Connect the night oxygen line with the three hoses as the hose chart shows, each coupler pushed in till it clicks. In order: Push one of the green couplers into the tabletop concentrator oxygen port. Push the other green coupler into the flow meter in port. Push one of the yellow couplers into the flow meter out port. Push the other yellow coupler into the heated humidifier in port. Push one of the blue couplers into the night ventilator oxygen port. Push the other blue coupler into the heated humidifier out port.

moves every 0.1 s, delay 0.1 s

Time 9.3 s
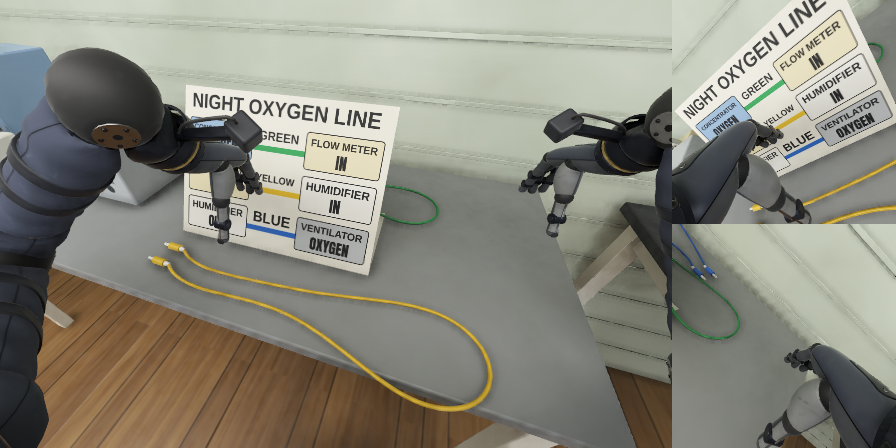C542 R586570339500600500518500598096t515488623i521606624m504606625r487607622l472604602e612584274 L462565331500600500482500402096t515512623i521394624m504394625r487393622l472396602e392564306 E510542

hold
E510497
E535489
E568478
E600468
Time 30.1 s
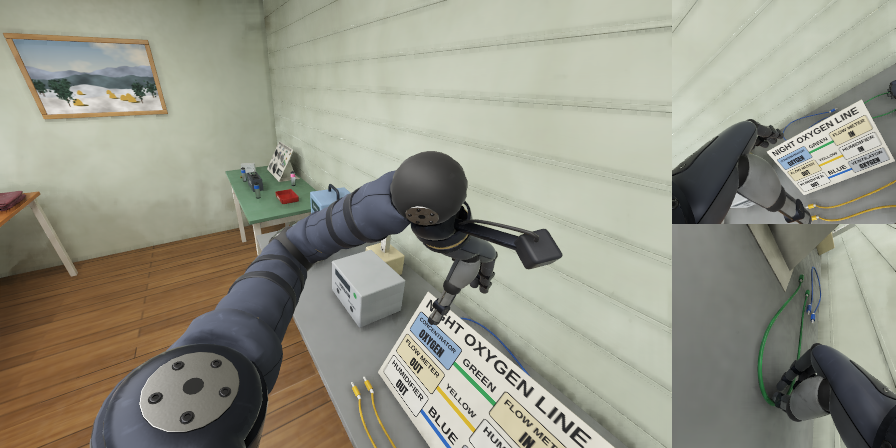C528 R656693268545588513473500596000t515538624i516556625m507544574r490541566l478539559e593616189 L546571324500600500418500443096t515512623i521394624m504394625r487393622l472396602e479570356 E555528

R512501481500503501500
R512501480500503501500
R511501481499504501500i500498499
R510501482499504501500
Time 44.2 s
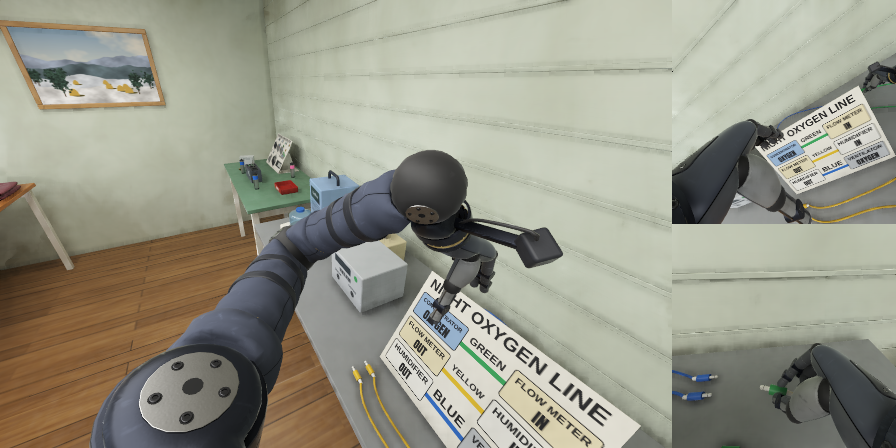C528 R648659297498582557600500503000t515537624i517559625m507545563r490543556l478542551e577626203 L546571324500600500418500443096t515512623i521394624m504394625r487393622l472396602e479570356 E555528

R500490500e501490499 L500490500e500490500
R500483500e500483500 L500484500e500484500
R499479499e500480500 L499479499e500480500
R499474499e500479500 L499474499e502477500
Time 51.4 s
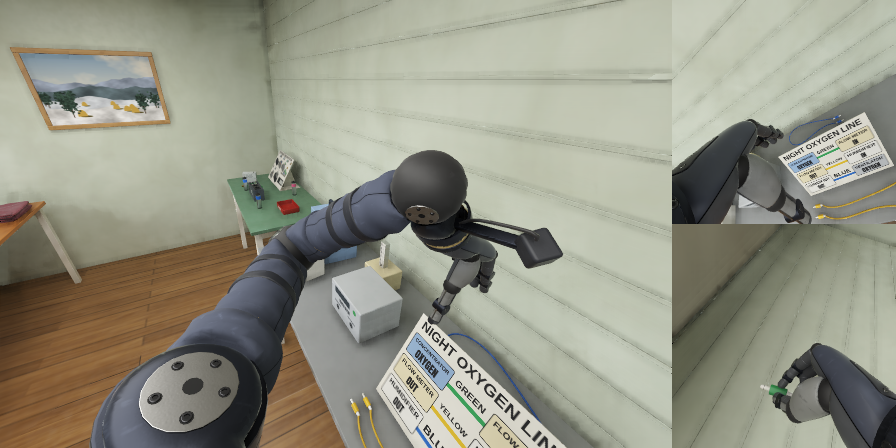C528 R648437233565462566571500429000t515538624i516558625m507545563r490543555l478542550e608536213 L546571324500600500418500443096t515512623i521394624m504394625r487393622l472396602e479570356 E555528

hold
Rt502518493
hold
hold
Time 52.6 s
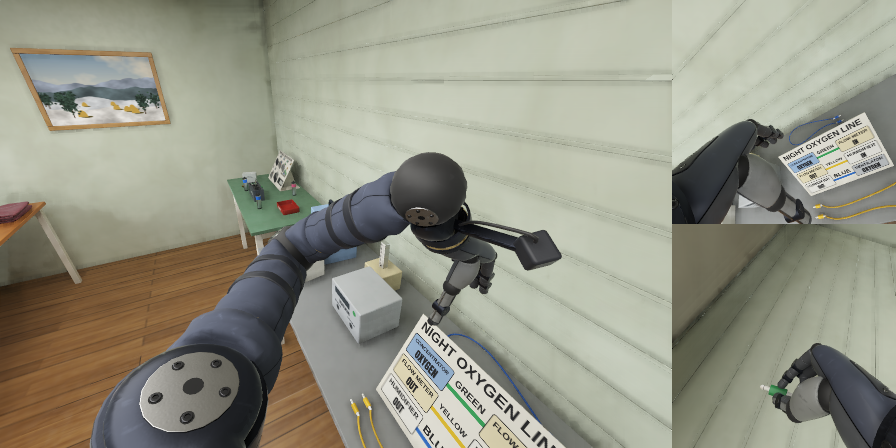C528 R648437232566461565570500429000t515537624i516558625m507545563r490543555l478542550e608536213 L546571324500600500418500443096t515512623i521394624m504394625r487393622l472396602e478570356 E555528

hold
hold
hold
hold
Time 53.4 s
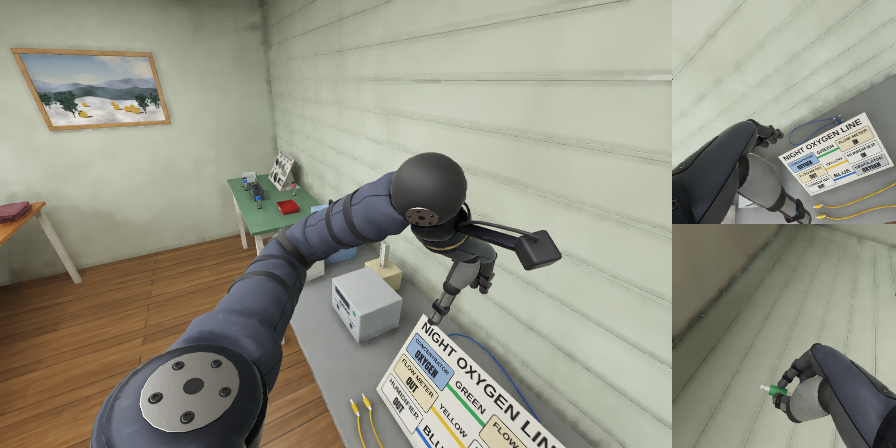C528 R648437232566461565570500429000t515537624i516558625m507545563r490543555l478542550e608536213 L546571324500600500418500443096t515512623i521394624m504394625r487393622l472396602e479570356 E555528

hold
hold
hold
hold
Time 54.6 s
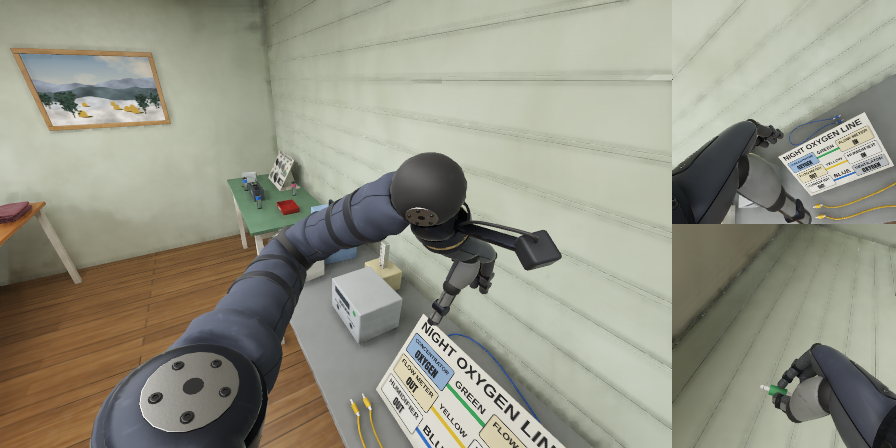C528 R648437232566461565570500429000t515537624i516558625m507545563r490543555l478542550e608536213 L546571324500600500418500443096t515512623i521394624m504394625r487393622l472396602e479570356 E555528

hold
hold
hold
hold
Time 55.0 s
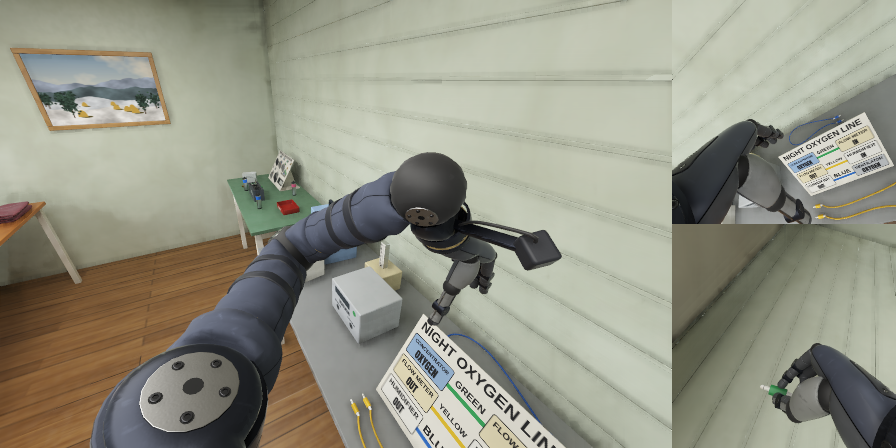C528 R648437232566461565570500429000t515537624i516558625m507545563r490543555l478542550e608536213 L546571324500600500418500443096t515512623i521394624m504394625r487393622l472396602e479570356 E555528

hold
hold
hold
hold
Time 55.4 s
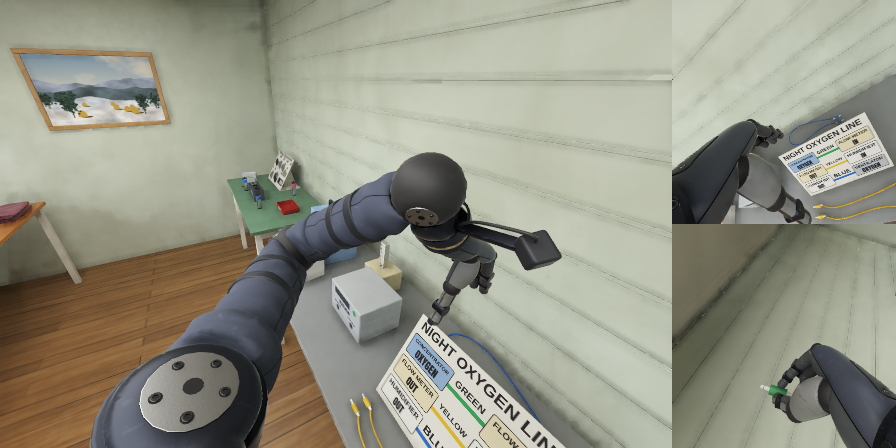C528 R648437232566461565570500429000t515537624i516558625m507545563r490543555l478542550e608536213 L546571324500600500418500443096t515512623i521394624m504394625r487393622l472396602e479570356 E555528

hold
hold
hold
Rt504518493
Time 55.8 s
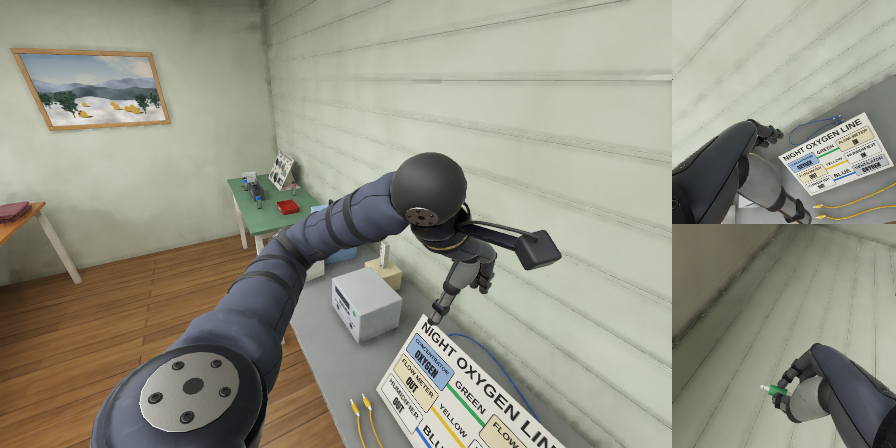C528 R648437232566461565570500429000t515537624i516558625m507545563r490543555l478542550e608536213 L546571324500600500418500443096t515512623i521394624m504394625r487393622l472396602e479570356 E555528

hold
hold
hold
hold
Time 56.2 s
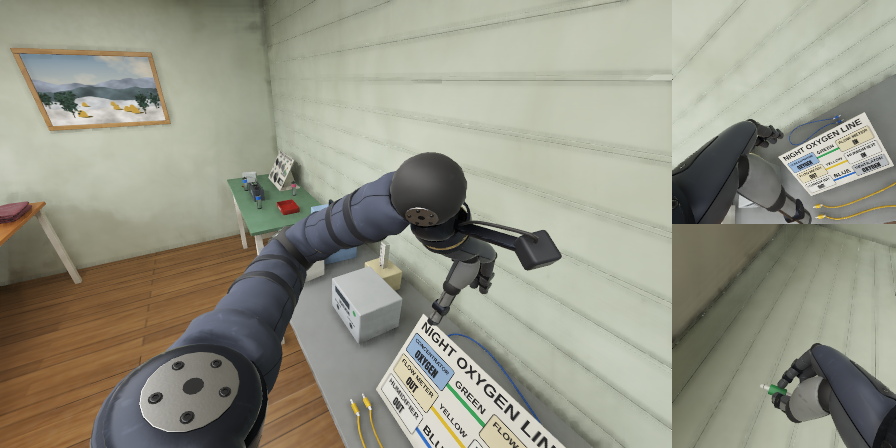C528 R648437232566461565570500429000t516537624i516558625m507545563r490543555l478542550e608536213 L546571324500600500418500443096t515512623i521394624m504394625r487393622l472396602e479570356 E555528

hold
hold
hold
hold
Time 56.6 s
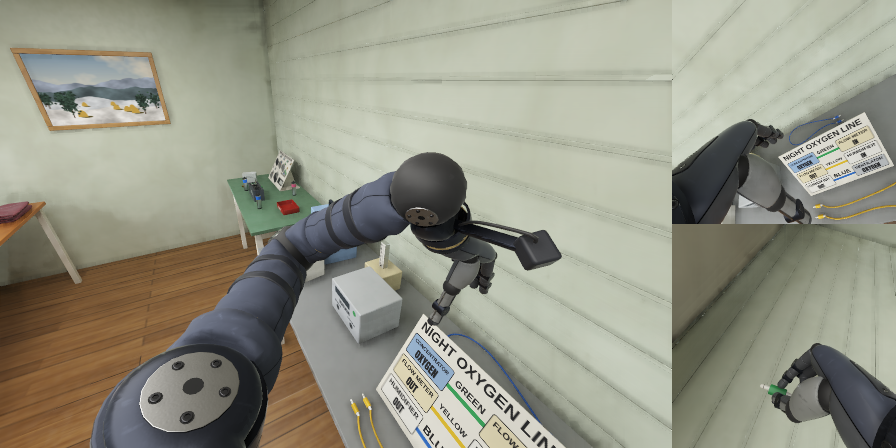C528 R648437232566461565570500429000t516537624i516558625m507545563r490543555l478542550e608536213 L546571324500600500418500443096t515512623i521394624m504394625r487393622l472396602e479570356 E555528

hold
hold
hold
hold
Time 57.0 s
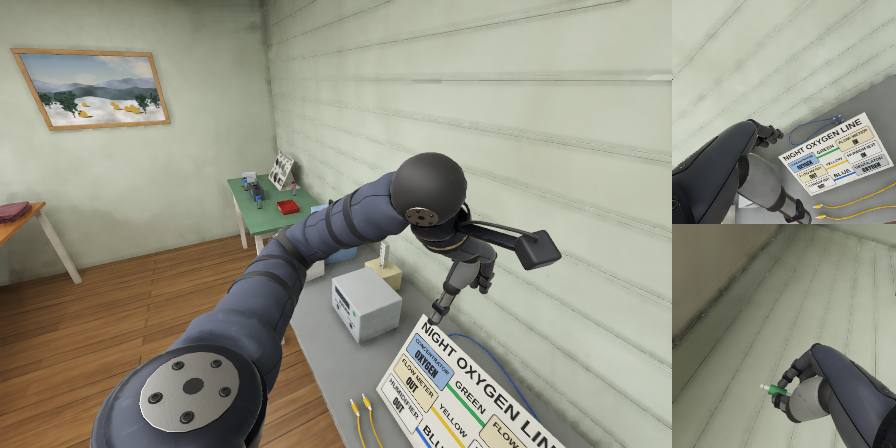C528 R648437232566461565570500429000t516537624i516558625m507545563r490543555l478542550e608536213 L546571324500600500418500443096t515512623i521394624m504394625r487393622l472396602e479570356 E555528

hold
hold
hold
hold
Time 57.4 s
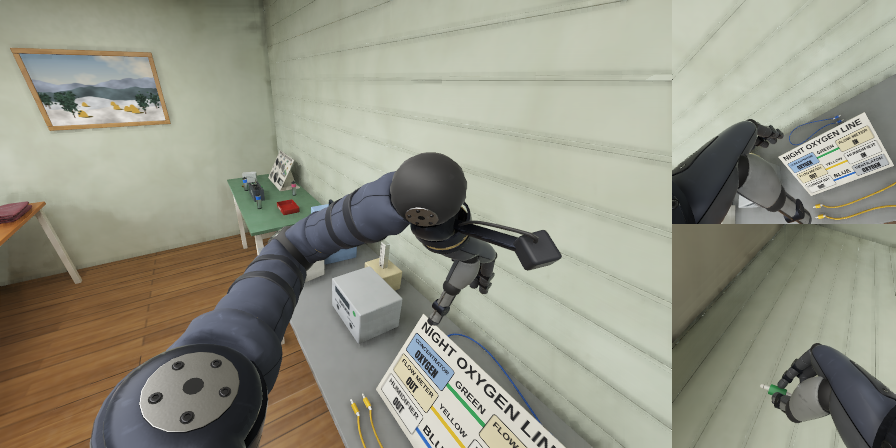C528 R648437232566461565570500429000t516537624i516558625m507545563r490543555l478542550e608536213 L546571324500600500418500443096t515512623i521394624m504394625r487393622l472396602e479570356 E555528

hold
hold
hold
hold
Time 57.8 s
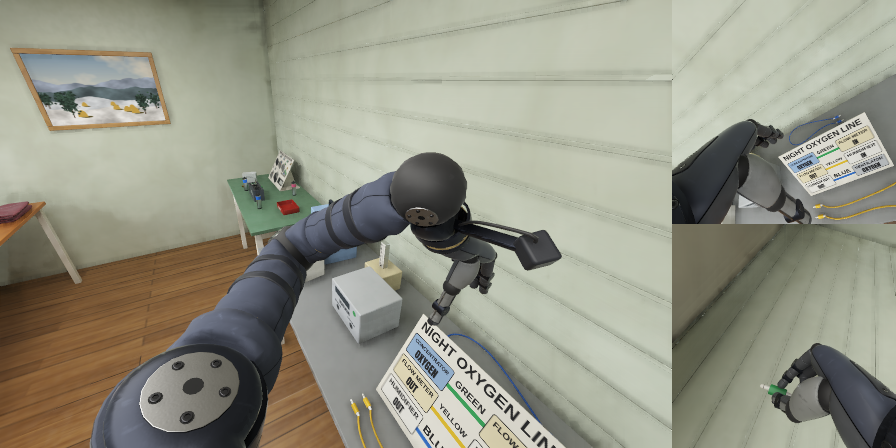C528 R648437232566461565570500429000t516537624i516558625m507545563r490543555l478542550e608536213 L546571324500600500418500443096t515512623i521394624m504394625r487393622l472396602e479570356 E555528

hold
hold
hold
Rt502518493
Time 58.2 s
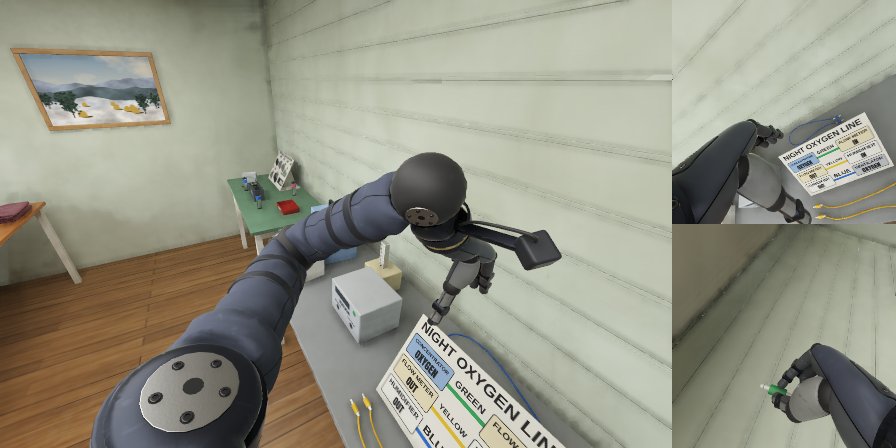C528 R648437232566461565570500429000t516537624i516558625m507545563r490543555l478542550e608536213 L546571324500600500418500443096t515512623i521394624m504394625r487393622l472396602e479570356 E555528

hold
hold
hold
hold
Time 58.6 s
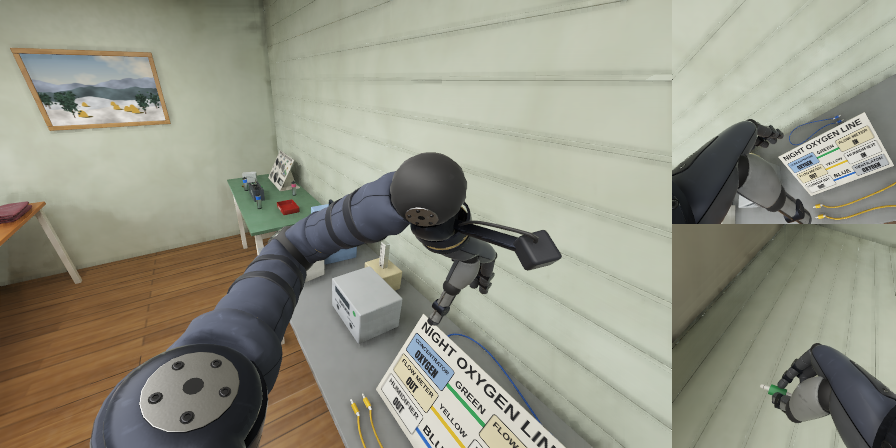C528 R648437232566461565570500429000t516537624i516558625m507545563r490543555l478542550e608536213 L546571324500600500418500443096t515512623i521394624m504394625r487393622l472396602e479570356 E555528

hold
hold
hold
hold
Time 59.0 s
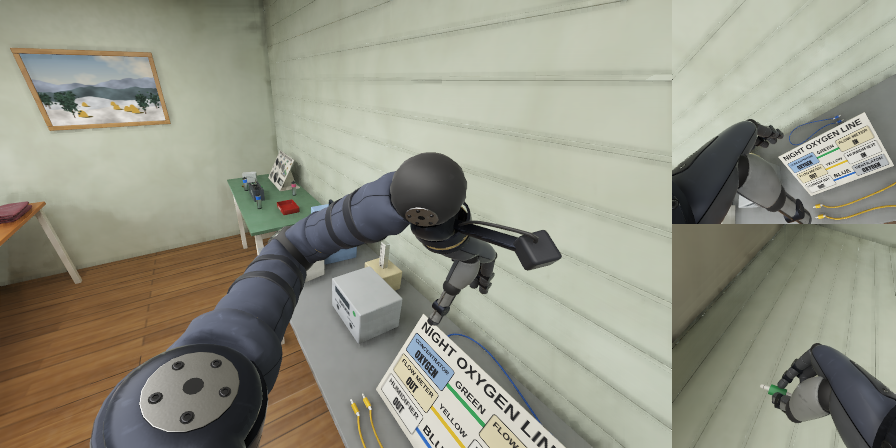C528 R648437232566461565570500429000t516537624i516558625m507545563r490543555l478542550e608536213 L546571324500600500418500443096t515512623i521394624m504394625r487393622l472396602e479570356 E555528

hold
hold
hold
hold
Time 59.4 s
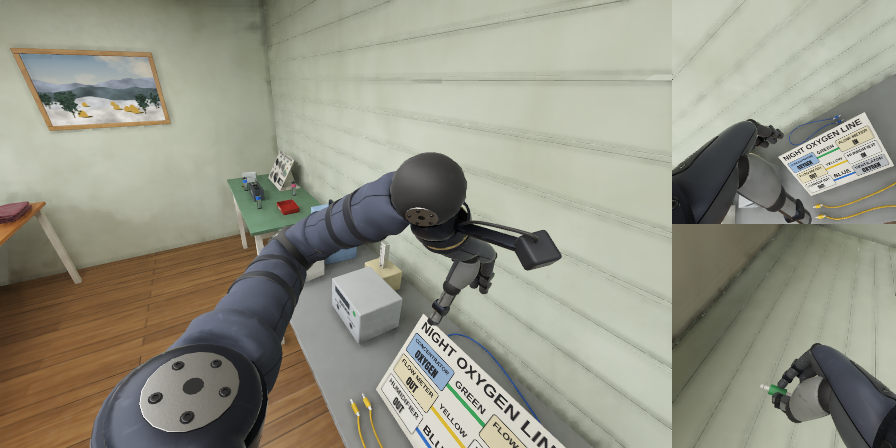C528 R648437232566461565570500429000t516537624i516558625m507545563r490543555l478542550e608536213 L546571324500600500418500443096t515512623i521394624m504394625r487393622l472396602e479570356 E555528

Rt501514495i502487495
Rt501511496i502490496
Rt501509497i502492497
Rt501507498i501493498
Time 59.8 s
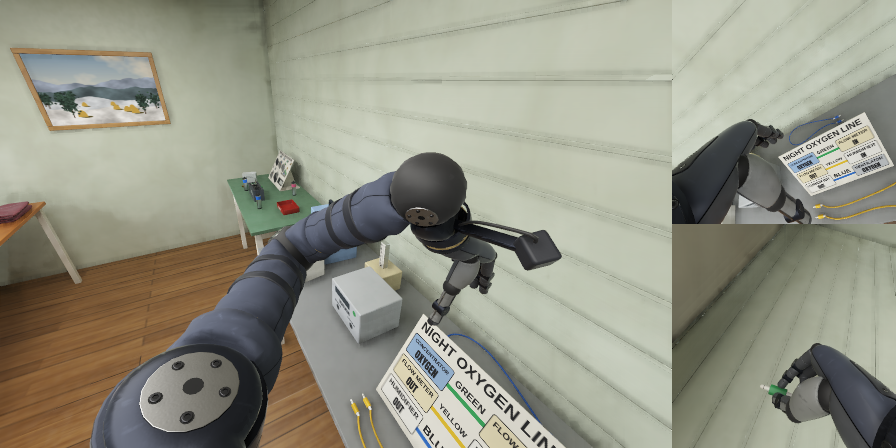C528 R648437232566461565570500429000t516537624i516559625m507545563r490543555l478542550e608536213 L546571324500600500418500443096t515512623i521394624m504394625r487393622l472396602e479570356 E555528

Rt501506498i501494498l500500501
Rt501505498i500495498r500500501
Rt501505499m499500501
Rt501505499i500496499m499500502r500500501l501499501
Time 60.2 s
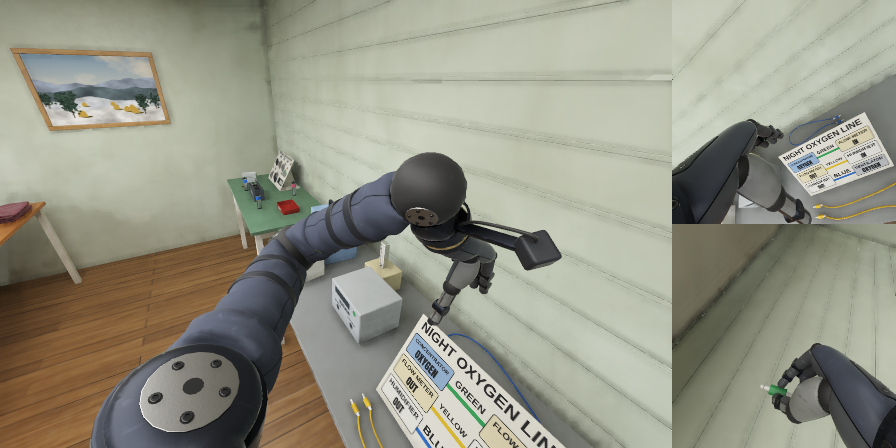C528 R648437232566461565570500429001t516536624i516559625m507545563r490543556l478542551e608536213 L546571324500600500418500443096t515512623i521394624m504394625r487393622l472396602e479570356 E555528

Rr500499501l501499501
Rt501505499m500500502r500499502l501499502
hold
Rt500504499
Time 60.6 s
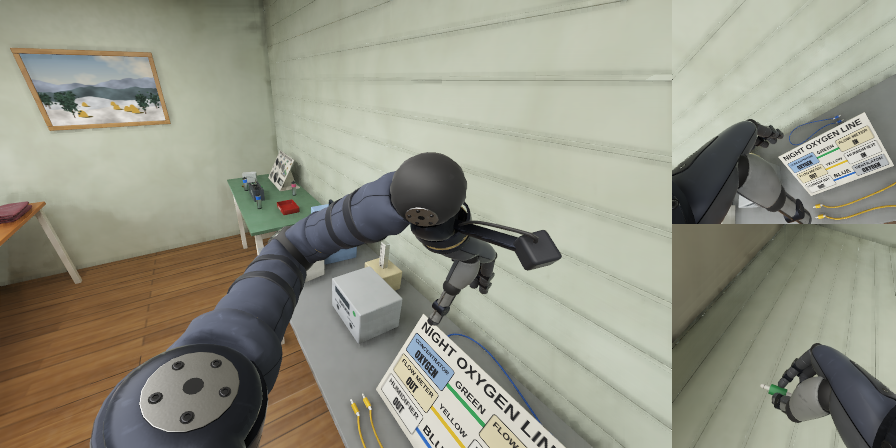C528 R648437232566461565570500429001t516537624i516560625m506545565r490542558l478541553e608536213 L546571324500600500418500443096t515512623i521394624m504394625r487393622l472396602e479570356 E555528

Rm500500501
hold
hold
Rr500500501 B500500501
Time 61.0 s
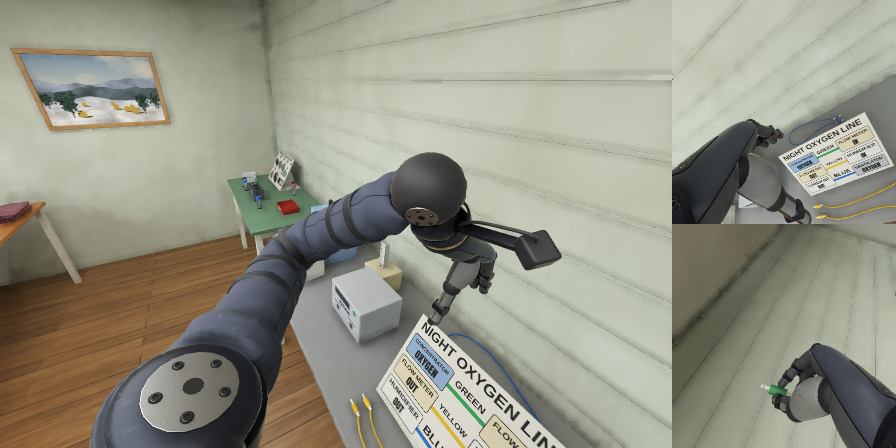C528 R648437232566461565570500429001t515537624i516560625m506545566r490542559l478541553e608536213 L546571324500600500418500443096t515512623i521394624m504394625r487393622l472396602e479570356 E555528

B500500505
B500500512
B500500520
R499500502 B500500528
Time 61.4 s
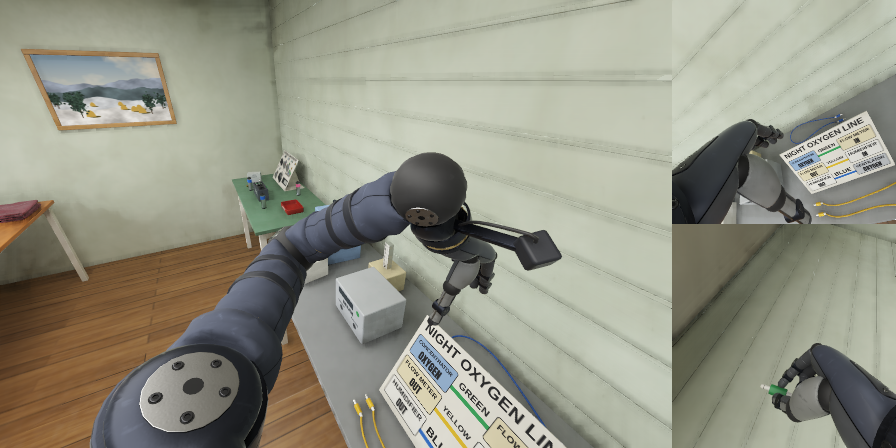C528 R648437232566461565570500429001t515537624i516560625m506545566r490542559l478541553e608536213 L546571324500600500418500443096t515512623i521394624m504394625r487393622l472396602e478570356 E555528

B500500534
L498500501 B500500541
R499499501 B500500547
R499499501 B500500553
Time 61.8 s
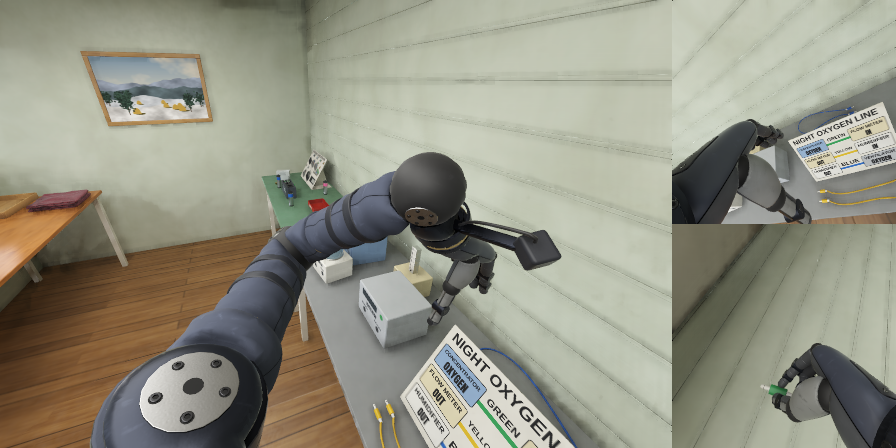C528 R648437232566461565570500429001t515537624i516560625m506545566r490542559l478541553e608536211 L546571324500600500418500443096t515512623i521394624m504394625r487393622l472396602e481570356 E555528

L499500501 B500500558
B500500563
B500500567
B500500571
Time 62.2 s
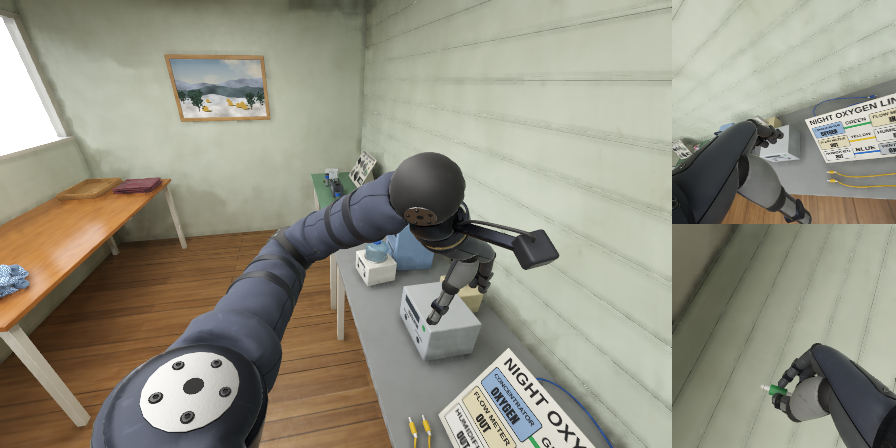C528 R648437233566461565570500429001t515537624i516560625m506545566r490542559l478541553e608536210 L546572325500600500418500443096t515512623i521394624m504394625r487393622l472396602e481570356 E555528

B500500575
B500500578
B500500581
B500500582
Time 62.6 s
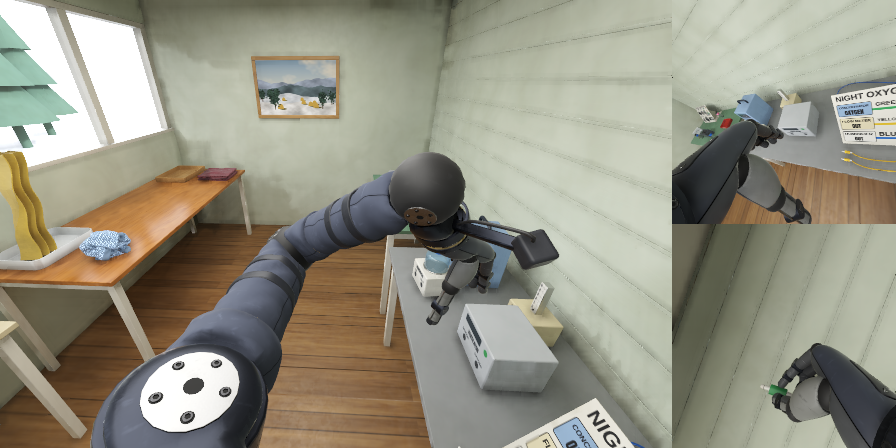C528 R648437233566461565570500429001t515537624i516560625m506545566r490542559l478541553e607536209 L546572325500600500418500443096t515512623i521394624m504394625r487393622l472396602e482570356 E555528

B500500583
R498500500 B500500584
B500500584
R499499500 B500500583
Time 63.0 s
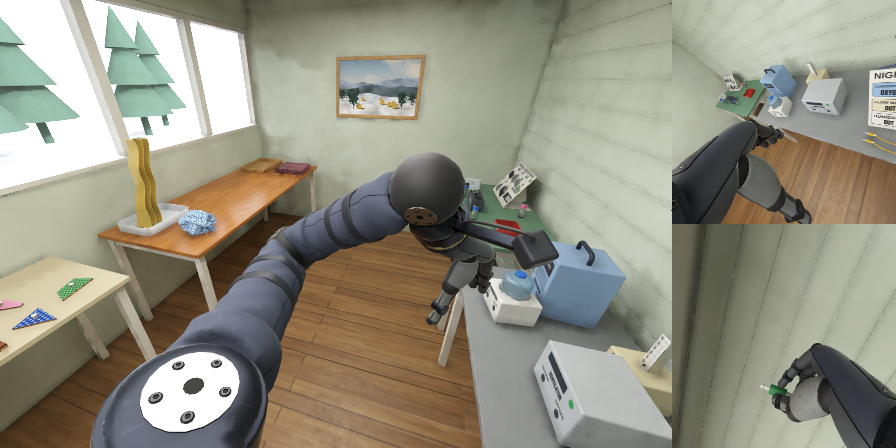C528 R648437233566461565570500429000t515537624i516560625m506545566r490542559l478541553e608536213 L546572325500600500418500443096t515512623i521394624m504394625r487393622l472396602e478570356 E555528

B500500581
B500500579
B500500576
B500500573
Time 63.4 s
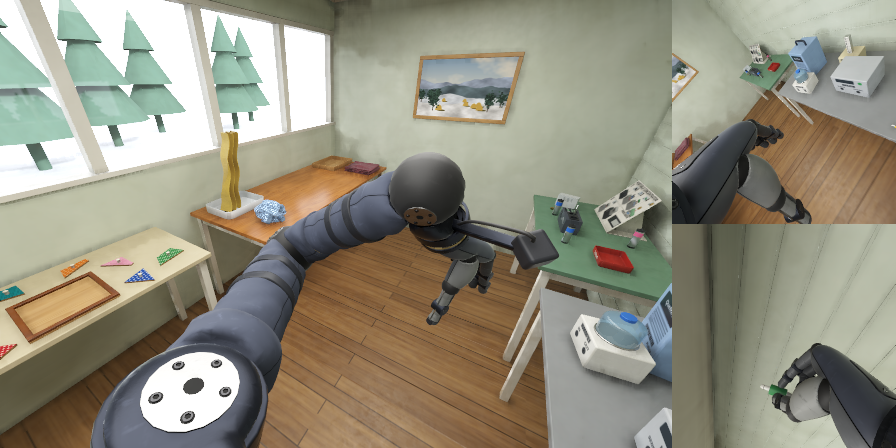C528 R648437233566461565570500429000t515537624i516560625m506545566r490542559l478541553e608536209 L546572325500600500418500443096t515512623i521394624m504394625r487393622l472396602e482570356 E555528

R500500498 B500500569
B500500564
B500500559
R500500498 B500500554
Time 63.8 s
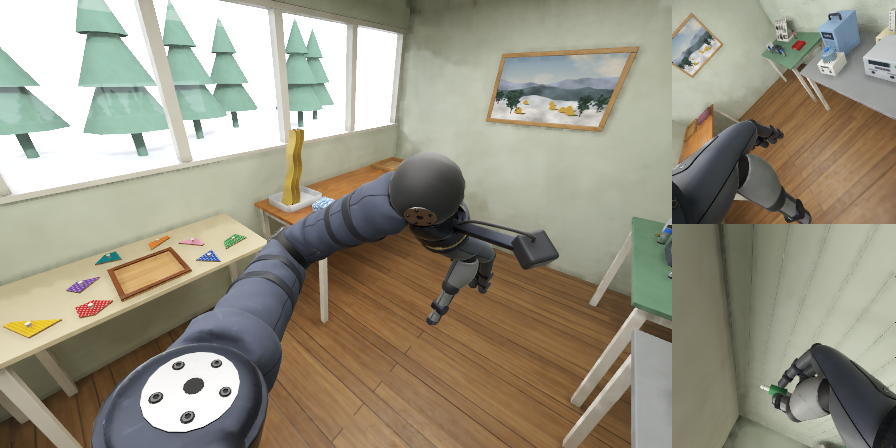C528 R648437233566461565570500429000t515537624i516560625m506545566r490542559l478541553e608536210 L546572325500600500418500443096t515512623i521394624m504394625r487393622l472396602e481570356 E555528

B500500548
R500500498 B500500542
B500500536
R500500498 B500500529
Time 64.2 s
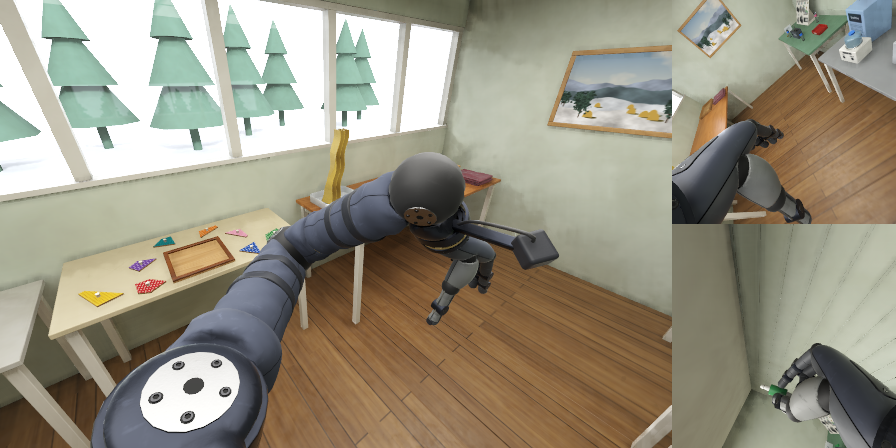C528 R648437233566461565570500429000t515537624i516560625m506545566r490542559l478541553e608536213 L546572325500600500418500443096t515512623i521394624m504394625r487393622l472396602e478570356 E555528

L501500498 B500500521
B500500514
R501500497 B500500507
B502500502
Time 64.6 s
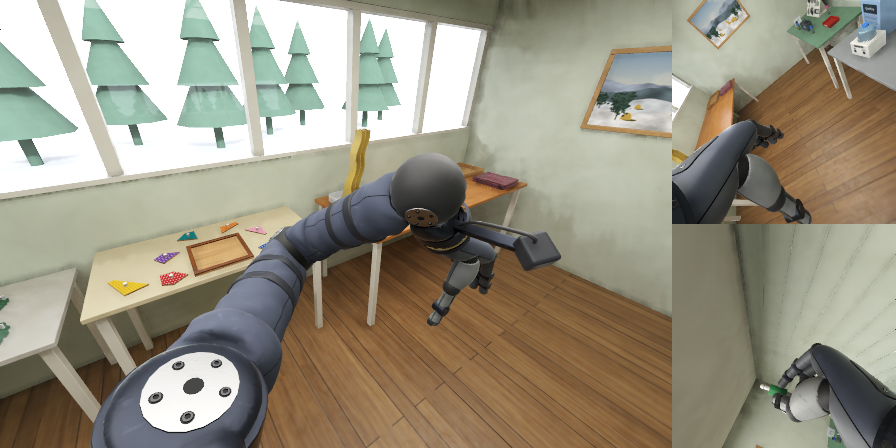C528 R648437232566461565570500429000t515537624i516560625m506545566r490542559l478541553e608536212 L546572324500600500418500443096t515512623i521394624m504394625r487393622l472396602e479570356 E555528

B506500500
B512500500
B518500499
L503501503 B524500499
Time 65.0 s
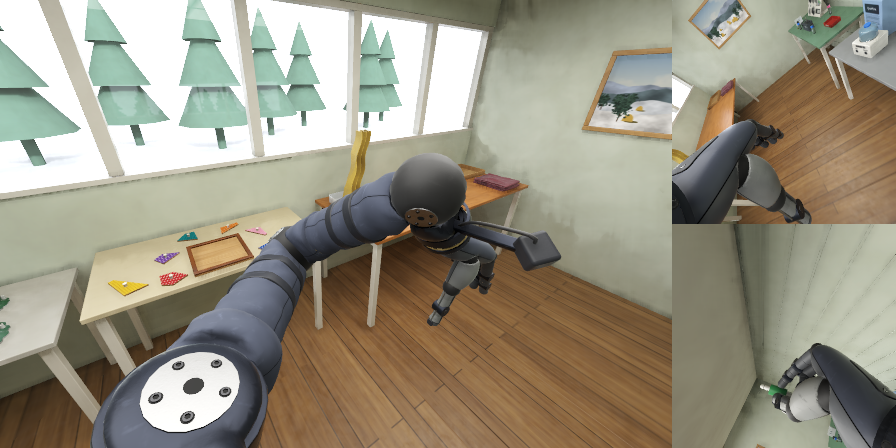C528 R648436232565461565570500429000t515537624i516560625m506545566r490542559l478541553e608536213 L546571325500600500418500443096t515512623i521394624m504394625r487393622l472396602e479570356 E555528

B529500500
B535500500
B540500500
B545500500
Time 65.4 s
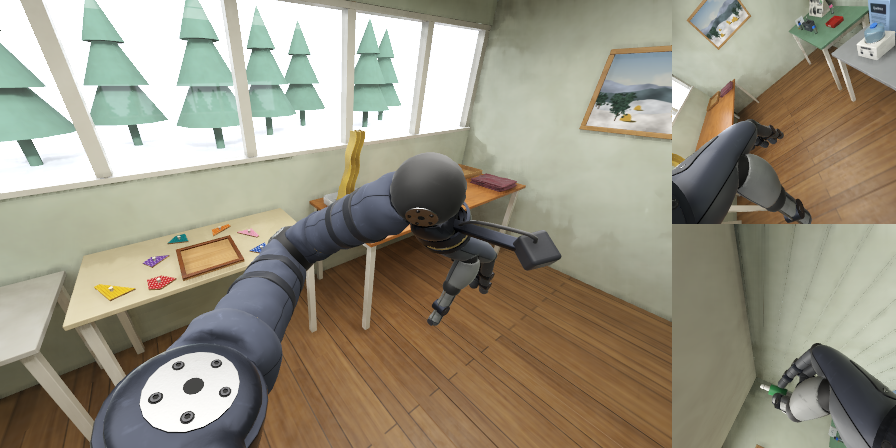C528 R648436232566461565570500429000t515537624i516560625m506545566r490542559l478541553e607536212 L546571325500600500418500443096t515512623i521394624m504394625r487393622l472396602e477570355 E555528

B549500500
B553500499
B557500499
B561500500
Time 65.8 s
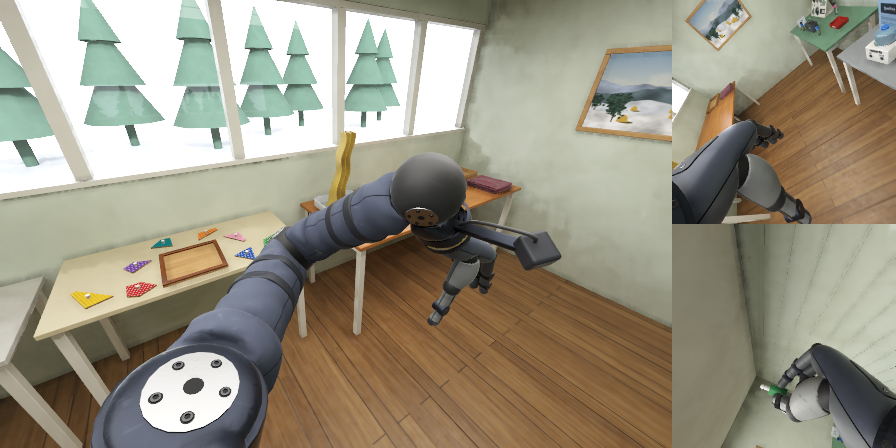C528 R648436232566461565570500429000t515537624i516560625m506545566r490542559l478541553e608536213 L546571325500600500418500443096t515512623i521394624m504394625r487393622l472396602e479570356 E555528

B563500500
B565500500
B567500500
B568500500
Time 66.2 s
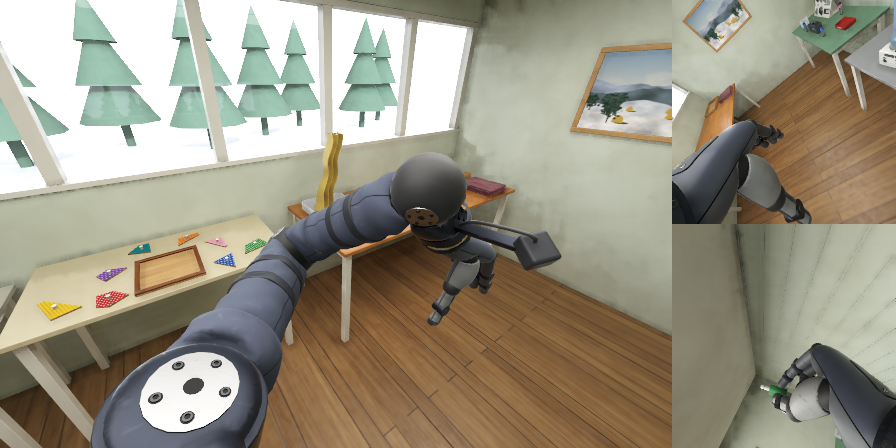C528 R648437232566461565570500429000t515537624i516560625m506545566r490542559l478541553e605536211 L546571324500600500418500443096t515512623i521394624m504394625r487393622l472396602e475570354 E555528

B569500500
B569500500
B569500499
B568500499
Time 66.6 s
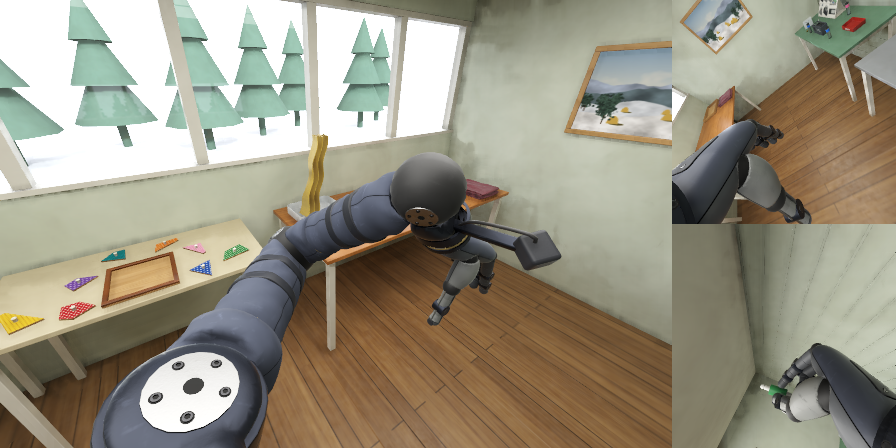C528 R648437232566461565570500429000t515537624i516560625m506545566r490542559l478541553e605536211 L546572324500600500418500443096t515512623i521394624m504394625r487393622l472396602e475570354 E555528

B566500500
B564500500
B562500500
B559500500
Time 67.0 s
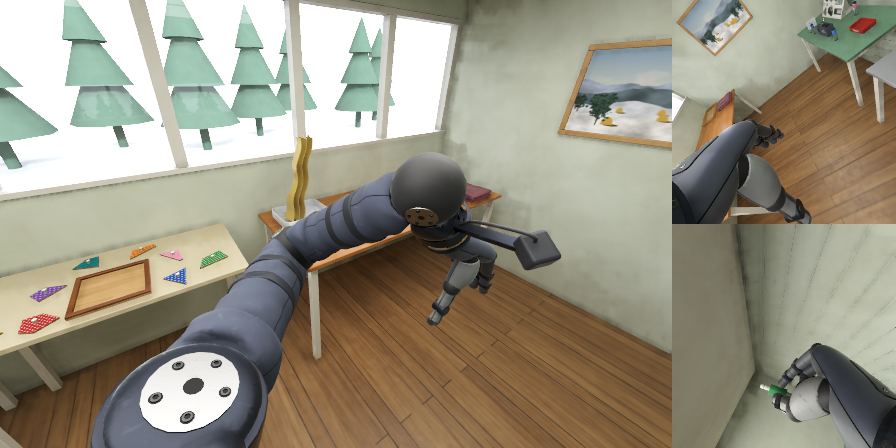C528 R648437232566461565570500429000t515537624i516560625m506545566r490542559l478541553e605536211 L546572324500600500418500443096t515512623i521394624m504394625r487393622l472396602e475570354 E555528

B555500500
B552500499
B548500499
B543500500
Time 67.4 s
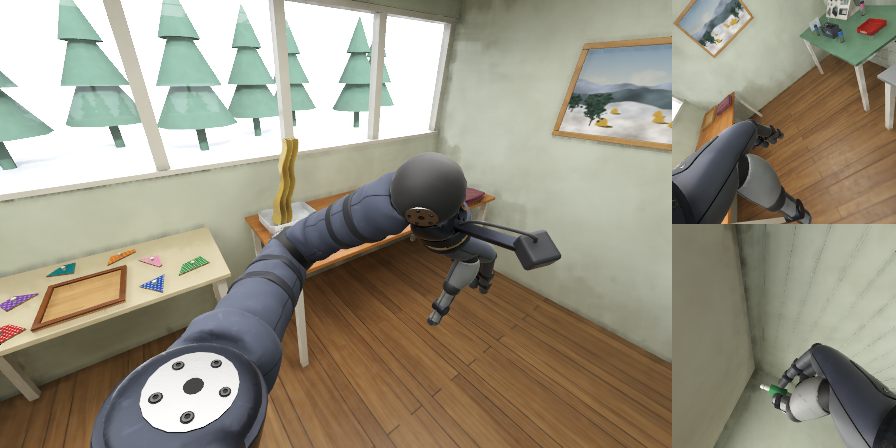C528 R648437232566461565570500429000t515537624i516560625m506545566r490542559l478541553e605536211 L546572324500600500418500443096t515512623i521394624m504394625r487393622l472396602e476570354 E555528

B537500500
B532500500
B527500500
B522500500
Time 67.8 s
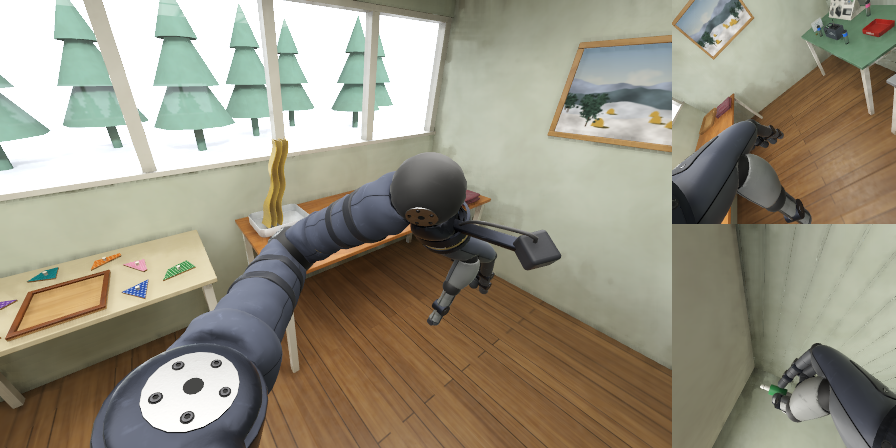C528 R648437232566461565570500429000t515537624i516560625m506545566r490542559l478541553e607536212 L546572324500600500418500443096t515512623i521394624m504394625r487393622l472396602e478570356 E555528

B516500500
B510500500
hold
hold
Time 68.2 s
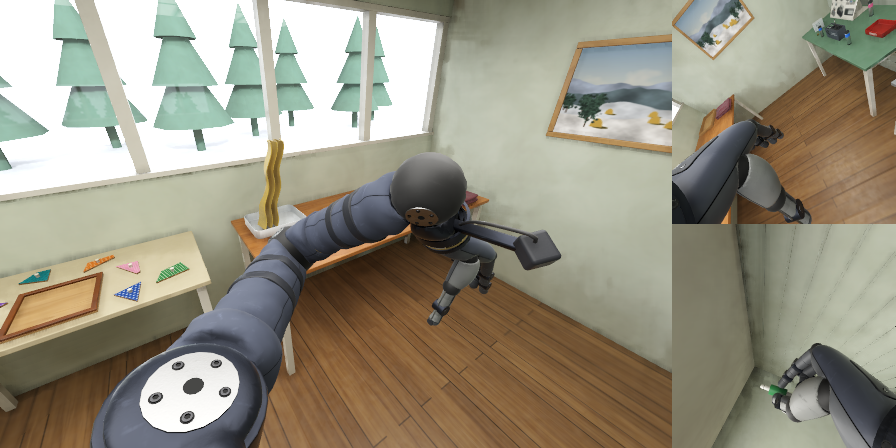C528 R648437232566461565570500429000t515537624i516560625m506545566r490542559l478541553e607536212 L546572324500600500418500443096t515512623i521394624m504394625r487393622l472396602e477570355 E555528

hold
Rt502504499m500499501l500500501
hold
hold
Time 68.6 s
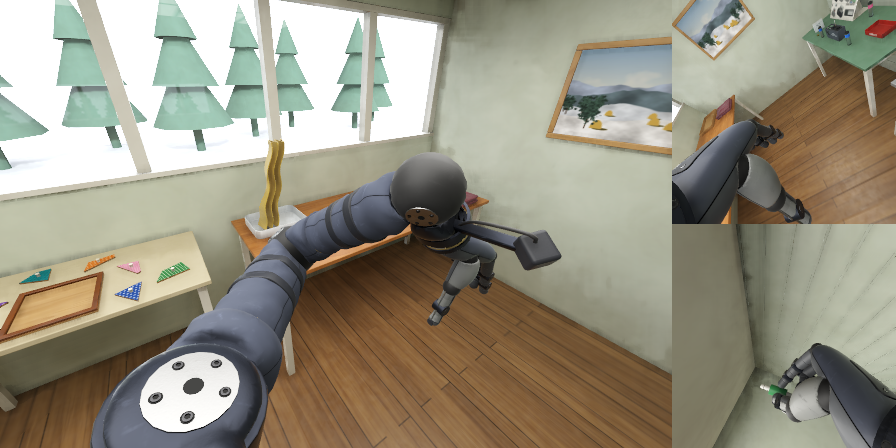C528 R648436232566461565570500429000t516537624i516560625m506544566r490542559l478541554e609536213 L546571325500600500418500443096t515512623i521394624m504394625r487393622l472396602e479570356 E555528

hold
hold
E499500
E489502
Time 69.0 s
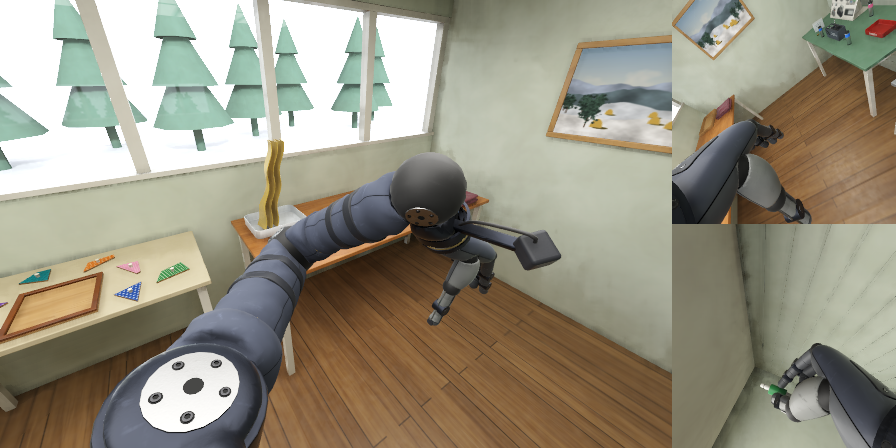C528 R648437232566461565570500429000t516537625i516559625m506544567r490542560l478541554e608536213 L546572324500600500418500443096t515512623i521394624m504394625r487393622l472396602e478570356 E555528

E470505
E443511
E414516
Rt500504499 E388522
